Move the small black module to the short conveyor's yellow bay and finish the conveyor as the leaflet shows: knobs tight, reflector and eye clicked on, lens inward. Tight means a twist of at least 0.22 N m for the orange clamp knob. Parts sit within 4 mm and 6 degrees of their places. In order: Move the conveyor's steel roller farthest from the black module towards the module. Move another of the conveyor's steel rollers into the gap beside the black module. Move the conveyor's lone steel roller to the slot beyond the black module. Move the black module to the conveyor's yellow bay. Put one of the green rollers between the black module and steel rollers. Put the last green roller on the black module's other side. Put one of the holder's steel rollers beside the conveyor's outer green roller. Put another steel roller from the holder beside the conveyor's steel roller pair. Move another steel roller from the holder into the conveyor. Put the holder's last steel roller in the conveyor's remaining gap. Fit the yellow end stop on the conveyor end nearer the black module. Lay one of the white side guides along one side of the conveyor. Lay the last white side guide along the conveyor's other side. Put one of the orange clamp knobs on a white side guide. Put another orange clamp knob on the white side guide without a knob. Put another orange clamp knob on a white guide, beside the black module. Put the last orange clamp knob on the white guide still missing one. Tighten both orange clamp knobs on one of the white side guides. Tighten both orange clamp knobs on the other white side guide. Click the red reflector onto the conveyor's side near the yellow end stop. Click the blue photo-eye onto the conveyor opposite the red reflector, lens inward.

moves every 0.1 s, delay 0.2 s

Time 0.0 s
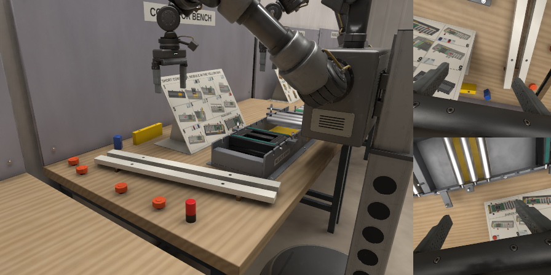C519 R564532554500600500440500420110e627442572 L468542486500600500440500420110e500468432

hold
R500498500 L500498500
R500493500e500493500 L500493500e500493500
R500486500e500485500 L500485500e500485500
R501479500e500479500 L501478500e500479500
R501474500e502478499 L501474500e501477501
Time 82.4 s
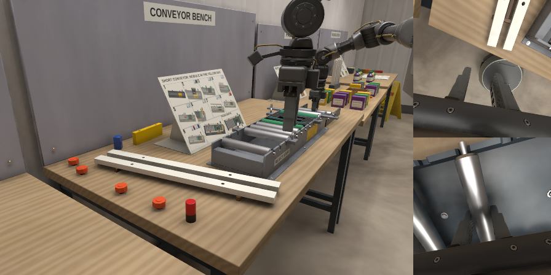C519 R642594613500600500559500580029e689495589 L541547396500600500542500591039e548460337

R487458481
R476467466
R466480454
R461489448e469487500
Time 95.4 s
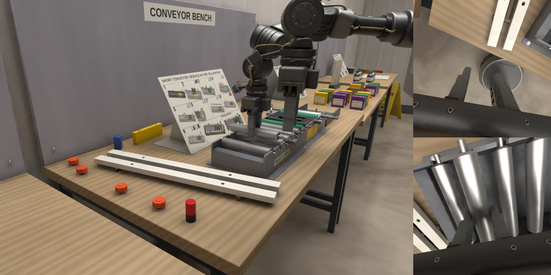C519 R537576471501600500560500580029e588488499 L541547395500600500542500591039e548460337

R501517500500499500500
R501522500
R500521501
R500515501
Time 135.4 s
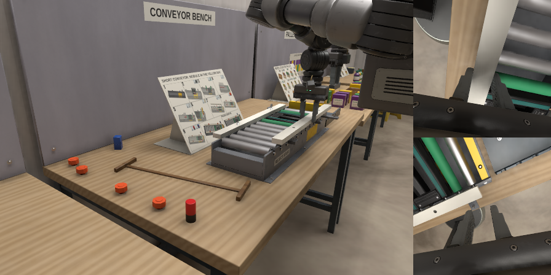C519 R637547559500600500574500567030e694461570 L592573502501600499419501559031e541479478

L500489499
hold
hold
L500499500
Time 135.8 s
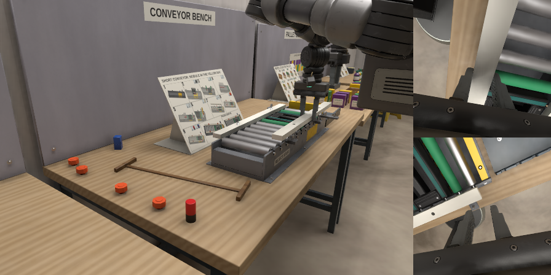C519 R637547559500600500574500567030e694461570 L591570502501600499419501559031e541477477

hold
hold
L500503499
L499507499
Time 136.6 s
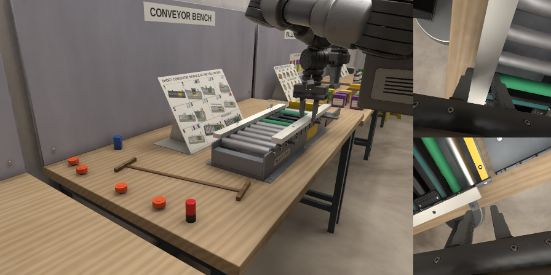C519 R637547559500600500574500567030e694461570 L591573502501600499419501559031e541479477

hold
hold
hold
hold
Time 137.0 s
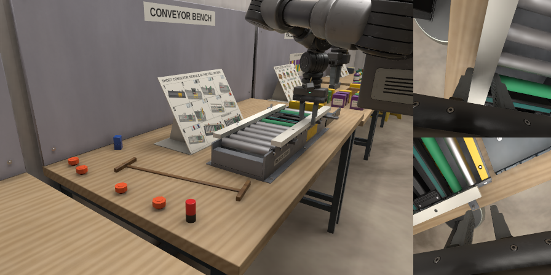C519 R637547559500600500574500567030e694461570 L591575502501600499420501559031e541481478

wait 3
L500506500
L500512500
L500513500
L500509500500500500512
L500504500
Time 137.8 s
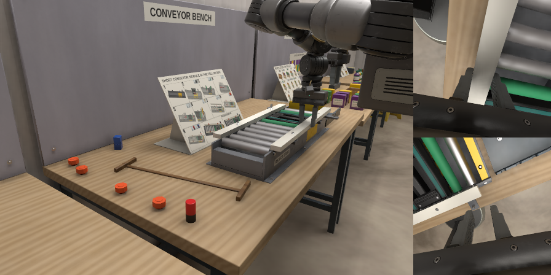C519 R637547559500600500574500567030e694461570 L591578502501600499420501559032e541483478

hold
hold
hold
L500500500
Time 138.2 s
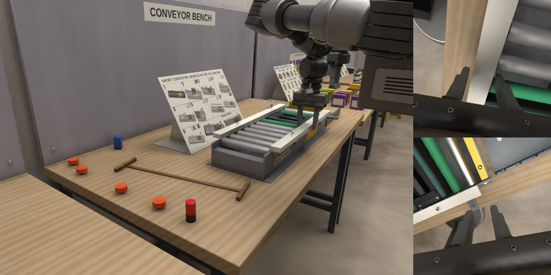C519 R637547559500600500574500567030e694461570 L591579502501600499420501559044e541484478

hold
hold
hold
L500491500
L499481499e500483497
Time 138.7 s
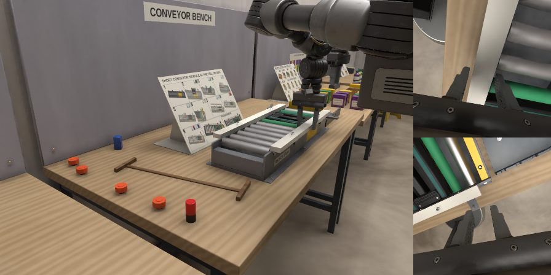C519 R637547559500600500574500567030e694461570 L591580502501600499420501559044e541484478

L496470497e497473493
L490464491500500500507
L475471479500501500500
L460484466500502500500
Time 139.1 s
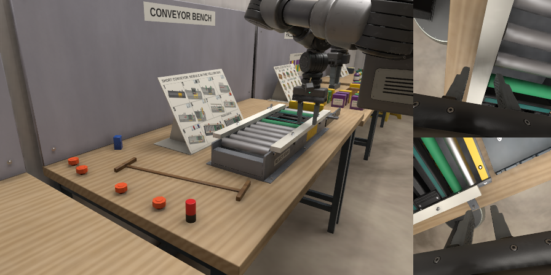C519 R637547559500600500574500567030e694461570 L590573501501600500420501560044e540478477

L449498458500502500500
L446506455499502500500
L446510454499502500500e452504452
L447510454499503500500
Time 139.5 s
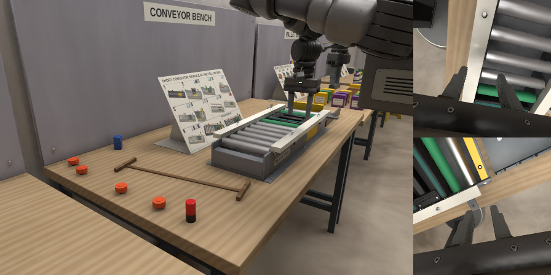C519 R637547559500600500574500567030e695461570 L579565492501600500421500561051e525472465

L447510455
L446510455500502501500
L446510455500502501500
L446510454500503500500e472509427
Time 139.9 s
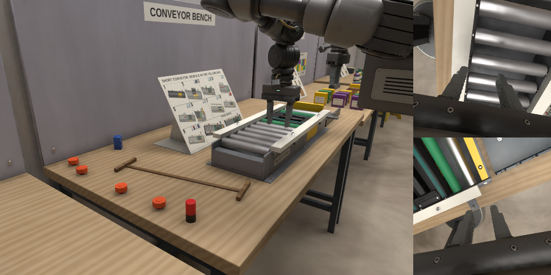C519 R637547559500600500574500567030e695461570 L554569472501600500423501564051e506475444

L446510455
L446510455500502501500
L447510455500502501500
L446510454499502501500
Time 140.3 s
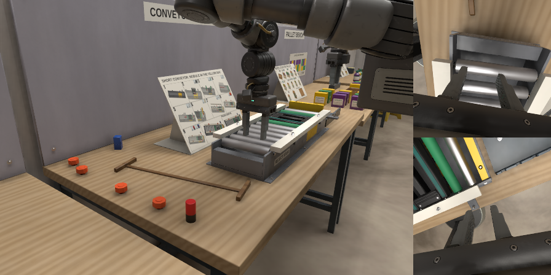C519 R637547559500600500574500567030e695461570 L531573454501600500425501566051e492479414

L446510455500502500500e504510430
L447510456500503501500e508509438
L446510456500503501500e511510445
L447510456e512510453
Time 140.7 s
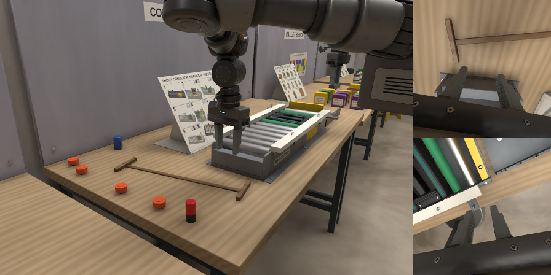C519 R637547559500600500574500567030e695461570 L509577435501600500427501568051e490485383

L446510456500502501500
L447511456500503501500
L450515459
L456518464500502501500
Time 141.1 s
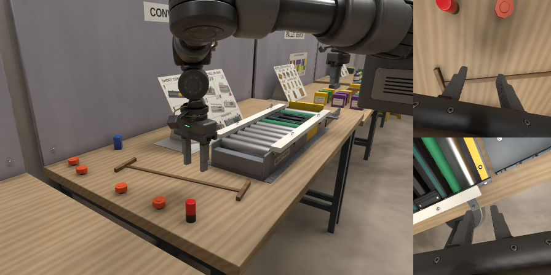C519 R637547559500600500574500567030e694461570 L487582417501600500429500571051e495489362

L469520476
L482519488
L492513497
L497508500
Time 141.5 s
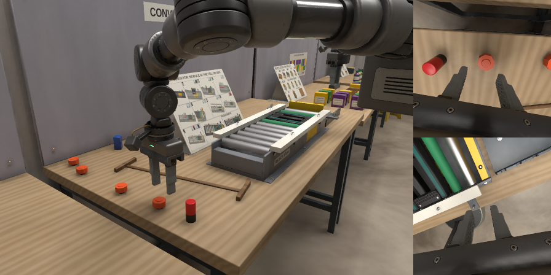C519 R637547559500600500574500567030e694461570 L470589403501600500431500573051e497493356

hold
hold
hold
L501501501
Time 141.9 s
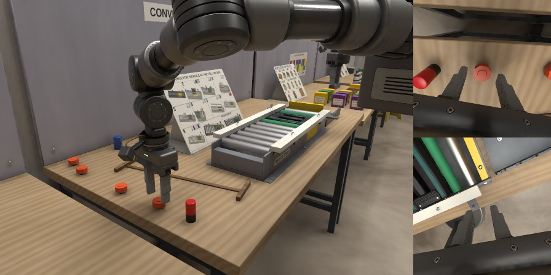C519 R637547559500600500574500567030e694461570 L467593402500600500431500573051e497494357

L501502502
L501504503
L500505502
L500505502
L500505501
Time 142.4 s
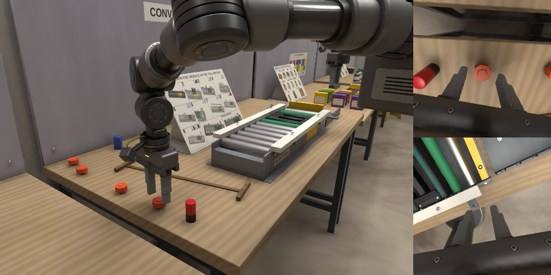C519 R637547559500600500574500567030e694461570 L468594402500600500431500573051e497495358

L500505500
L500506499
L500506500
L500506500
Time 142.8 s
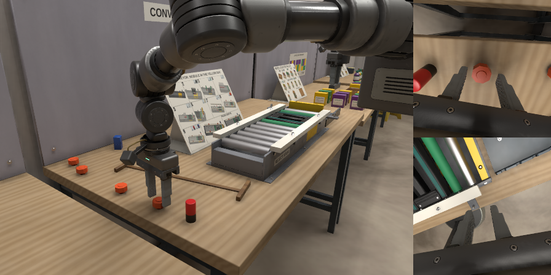C519 R637547559500600500574500567030e694461570 L468596403500600500431500573051e496495359

L501505500
L501505500
hold
L500501500
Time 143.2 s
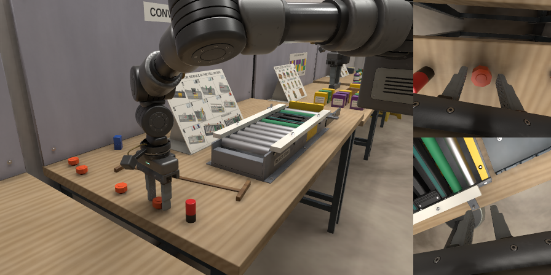C519 R637547559500600500574500567030e694461570 L468598403500600500431500573051e496496359

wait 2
L500500500500499500460
L500500500500499500460
L500500500500500500460
L500500500500500500460
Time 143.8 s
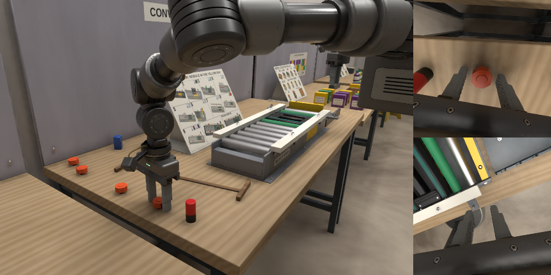C519 R637547559500600500574500567030e694461570 L468599403500600500431500572051e496497360

L500500500500500500468
hold
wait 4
L500491500
L501480501
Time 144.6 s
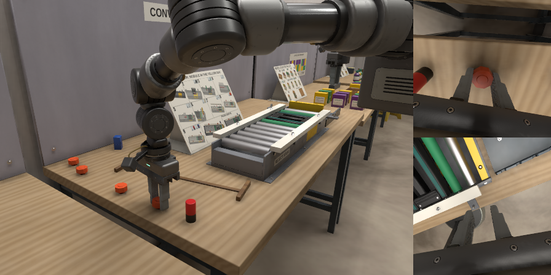C519 R637547559500600500574500567030e694461570 L468599403500600500431500572030e496497360

L508468509
L518462520500501500500
L531465535499503500500
L541475546499504500500
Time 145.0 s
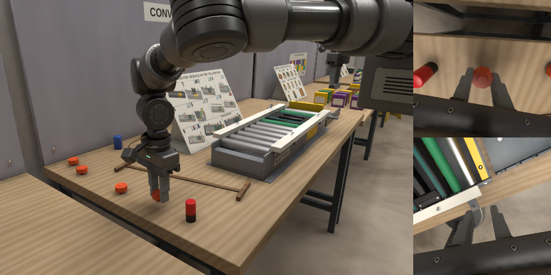C519 R637547559500600500574500567030e694461570 L469592404500600501431500572030e497495358

L546484553499504499500
L548488554500503499500e487490544
L550490552500503499500e487488547
L553489550500504499500e489488552
